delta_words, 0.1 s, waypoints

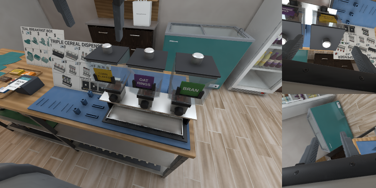R 437 52 194, 53 53 66, -33 85 -42, 50. L -108 70 281, -12 95 29, -96 -19 22, 110. Base. Head 14 46. Camera 512, 0 72 70, 100 0 0

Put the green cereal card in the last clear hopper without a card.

R right 1 near 1 tipleft 1 L left 103 up 17 away 59 tipaway 18 cw 1 tipleft 1 B500500500 E499500
